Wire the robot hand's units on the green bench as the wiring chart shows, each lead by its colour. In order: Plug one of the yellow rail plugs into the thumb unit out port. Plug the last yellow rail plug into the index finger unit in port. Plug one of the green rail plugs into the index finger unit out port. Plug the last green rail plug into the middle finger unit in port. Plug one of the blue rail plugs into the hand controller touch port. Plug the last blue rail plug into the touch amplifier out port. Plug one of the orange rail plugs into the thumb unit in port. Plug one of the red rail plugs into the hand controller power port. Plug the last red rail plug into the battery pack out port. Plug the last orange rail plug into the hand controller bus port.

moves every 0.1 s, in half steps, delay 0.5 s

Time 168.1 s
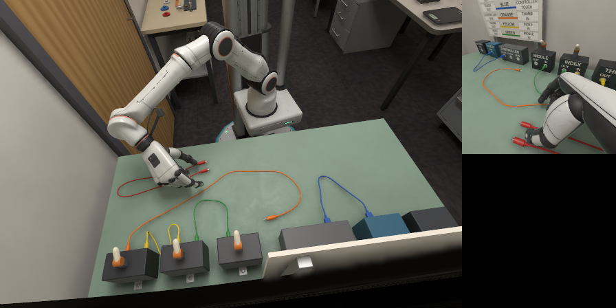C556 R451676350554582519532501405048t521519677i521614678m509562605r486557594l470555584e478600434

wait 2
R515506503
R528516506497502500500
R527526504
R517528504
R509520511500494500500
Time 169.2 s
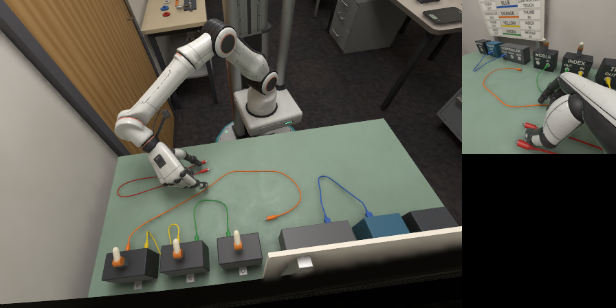C556 R455681350554582518532500405048t521519677i521614678m509562605r486557594l470555584e480598434

R499500524501482502500
R499498524503482500500
R499498524502482499500
R496498524502486499500
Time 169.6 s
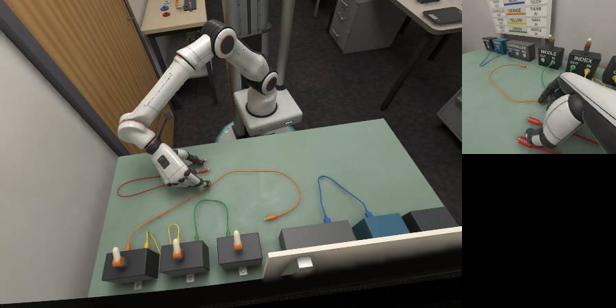C556 R456682355552582522540499408048t521519677i521614678m509562605r486557594l470555584e479599434

R495498525502490499500t500501499i500496495
R497490515500498500500t501506492i501491485
R498484504500506500500t501511483i502488480
R497482497500510500500t500508484i502490485
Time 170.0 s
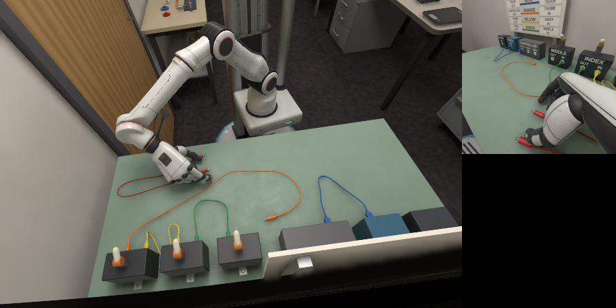C556 R455682360549582529552500414047t522519677i521614678m509562605r486557594l470555584e478600433

R494486492502512499500t500502491i502490493
R491490489500514500500t501505493i501490499
R490496488500516500500t502510495i501495500
R490498488500516500500t501511496i500496500
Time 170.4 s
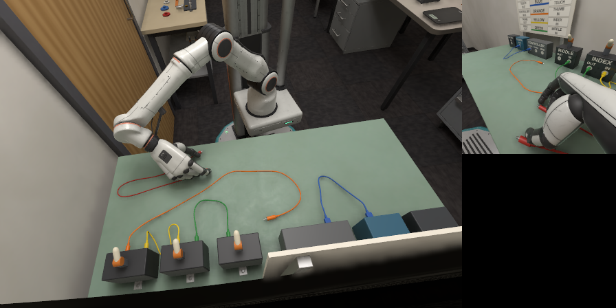C556 R454681364548582531555499417038t522524672i522605667m509562605r486557594l470555584e478599434

R490500488498516501500t501508499
R490502488498516501500t500496499
R490504488498514501500t500499499i501495498m500500498r500500499l500500499
R492508491498512501500t500499500i500499500m500500501r499500500l500500501
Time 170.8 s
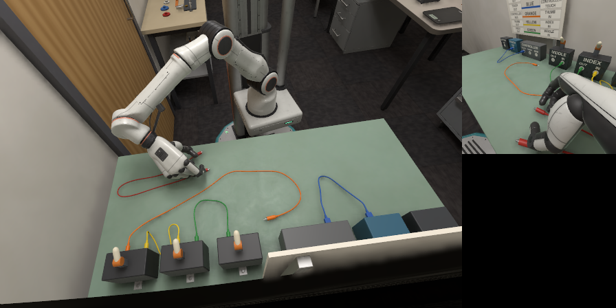C556 R453679361551582527547500412024t523532657i524593657m509562605r486557594l470555584e478599435

R496510493498510501500t500503500m500500501
R500506497t501506499i501497499m500500499r500500499l500501499
Rt500504500i500501500m500501500r500500501l501500500
hold
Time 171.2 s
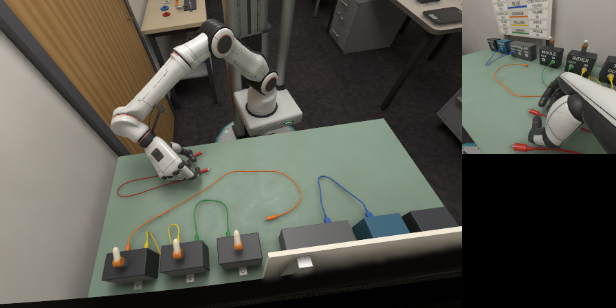C556 R450679358554582521536500407017t524538654i524591657m509562605r486557593l470555584e477599436

Rt500500501m500500501r500500501
R501500502
R513504503
R522510505501502502500
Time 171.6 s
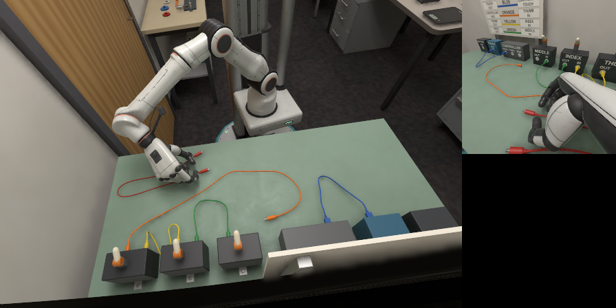C556 R449681356555582517531499405011t524542654i525588656m509562604r486557593l469556584e477598437

R525514502
R521516503
R513518503500500500500
R507516502
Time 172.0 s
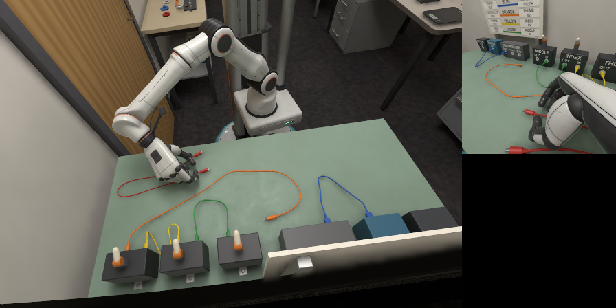C556 R449681356554582517531499405012t524543655i525590657m509562605r486557594l470555585e478598437

R503510500
hold
hold
R501498502
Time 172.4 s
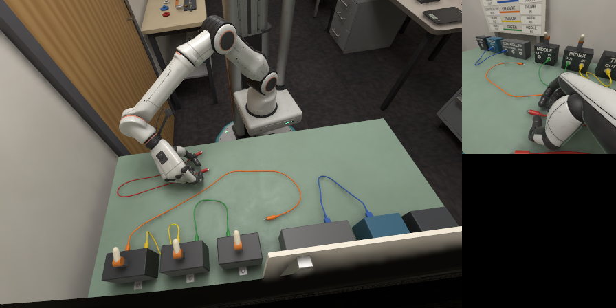C556 R454685357554582518530500405012t524543655i525590657m509562605r486557594l470555585e480596437

R501500502
hold
R501502502
Rt500503500i500497500
Rt500506500i500495500
Rt500505500
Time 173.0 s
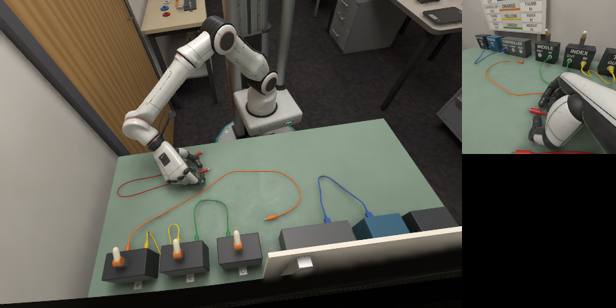C556 R454687357554582517530500405012t524543655i525590657m509562605r486557594l470555585e480597437

Rt500503500i501495500
Rt500502500i501495500
Ri501495500
Rt500503500i500495500
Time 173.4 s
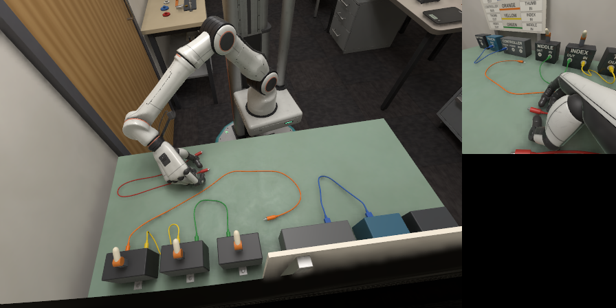C556 R454688357554582517530500405010t525544655i525589657m509562605r486557594l470555585e480597437

Rt500504500i500495500
Rt500504500i499500500
Rt500499500i500502500
Rt500501498i501497498r500500499l500500499
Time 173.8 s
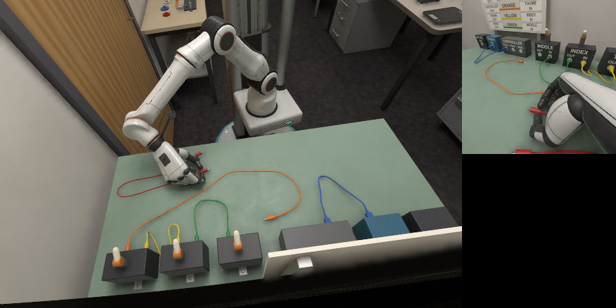C556 R454688357554582517530500405002t525549655i526583657m509562605r486557594l470555585e480597437

R501502502t500503498i501493497m500500496r500500496l500500497
Rt500507496i501491496l501500496
Rt501506498i501494498m500500495r500500496l501501496
Rt501506497i501494497m500500495r500500496l501501496
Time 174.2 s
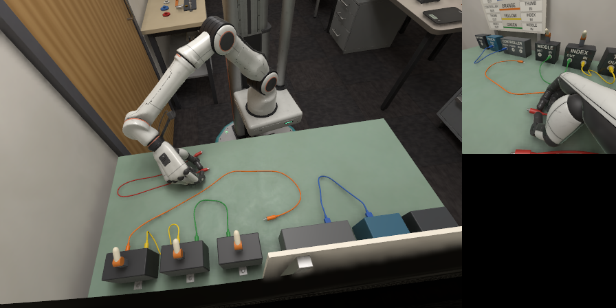C556 R454687357554582517530500405000t525552655i526580657m509562605r486557594l470555585e480597437

Ri501493497r500500496l501501496
Rt500507497m500500496r500501496
Rm500500496r500501496l500501497
hold
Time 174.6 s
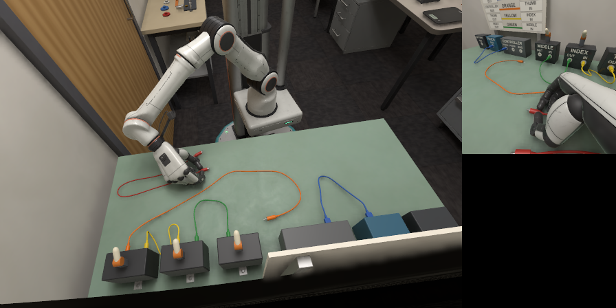C556 R454688357554582517530500405000t525552654i526579656m509562601r486557590l470555582e480597437

R503496500m500500496r500501496l500501497
R504474502500502500500m500500496l500501497
R511450501501508502500t501506497i501494497m500501496r499501497
R539438497502518506500t501505498i501495498r499502498l500501498
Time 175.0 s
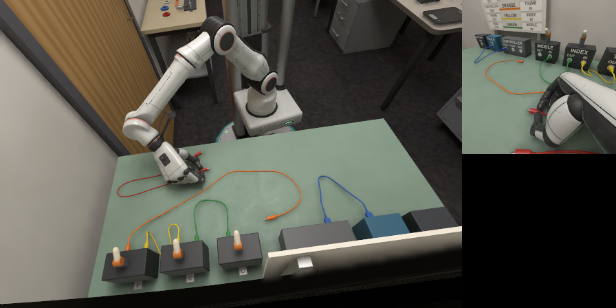C556 R454688357554582517530500405000t525552654i526579657m509562596r486557585l470557577e480597437

R572444493502528509500t501504498i501496498m500502499l500501499
R590458490502534512500t500505498i501495497r500502499
R596472491504540515500t500506497i501494496r500502499
R598480489506544513500t500507497i501493496
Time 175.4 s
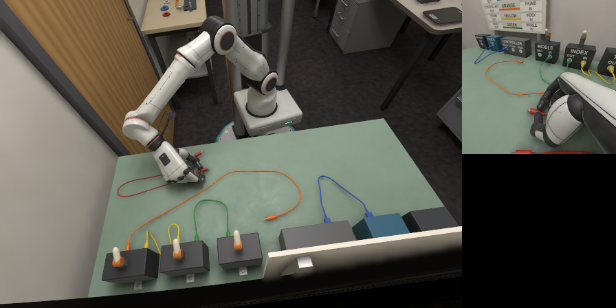C556 R455684357555582517529500404000t524552654i526579657m509562591r486558581l469558573e482595439

R596484491506546513500
R589484491505544509500
R580484491505542503500
R572488493506538501500
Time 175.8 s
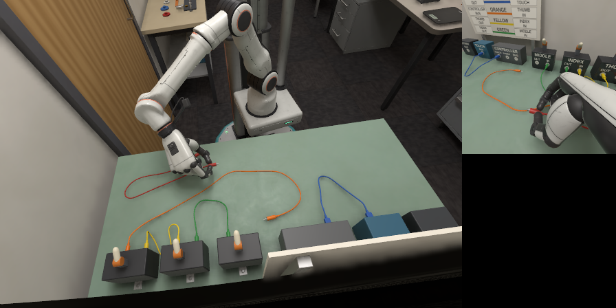C556 R470674354551585508508504400000t525552654i526579657m509564589r486560580l469559572e503583453

R566488492504536499500
R559488493502532499500
R553490492502530499500
R552492494503528497500
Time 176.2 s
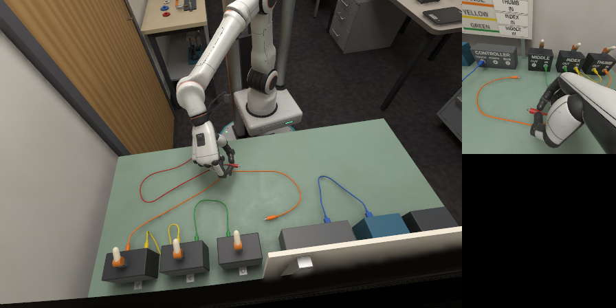C556 R489671352546589496474509404000t525552654i526579657m509564589r486561579l469559572e521580470

R550492492505528496500
R549494488505530496500
R548496483503528497500
R550498482503528497500
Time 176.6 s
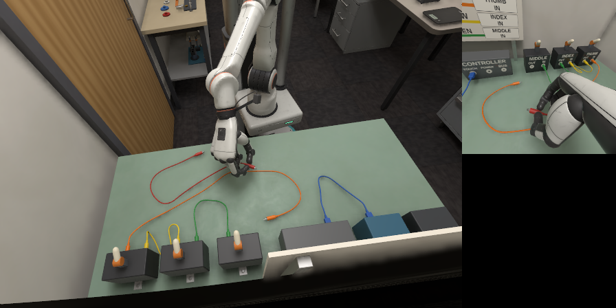C556 R503669349544589487450512414000t525552654i526579657m509564589r486561579l469559572e525580482

R550500479502530496500
R551506468501534494500
R551512458499536493500
R552516450498536491500
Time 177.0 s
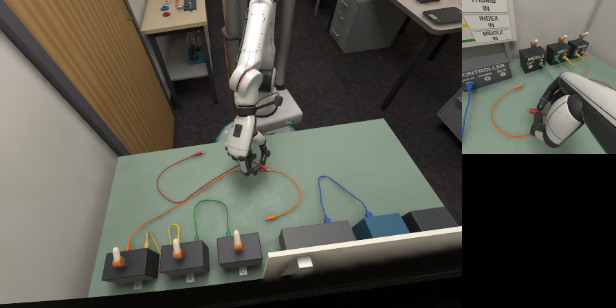C556 R513668347542589480433516428000t525552654i526579657m509564589r486561579l469559572e523581486

R553522441495540488500
R553528433493544488500
R554530424491544489500
R552528421491540492500
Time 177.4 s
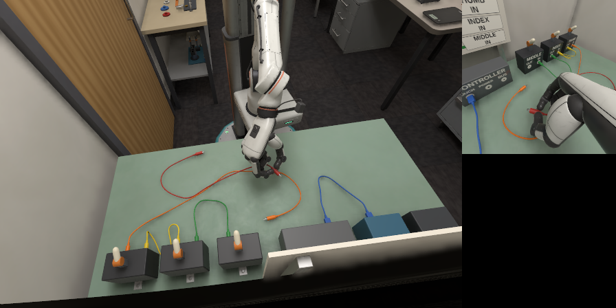C556 R524668340538588472418518446000t524552654i526579657m509564589r486561579l469559572e520580479

R541524427492530494500
R527520436493522495500
R513512450
R506506466
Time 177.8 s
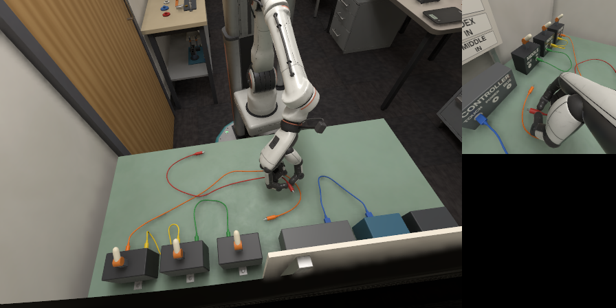C556 R536673326533584457407523473000t524552654i526579657m509564589r486561579l469559572e523580460

R500500484499500498500
hold
Rt501505498i501495498
Rt500503499i500497499r499500500
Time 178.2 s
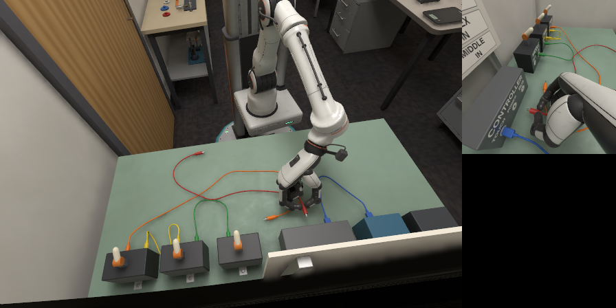C556 R544679310526581447404525492000t524552654i526579657m509564589r486561579l469559572e529584443

Rm500499502r500500501l501500501
Rr500499502l501499502
Ri501497498m500499502
R497498503
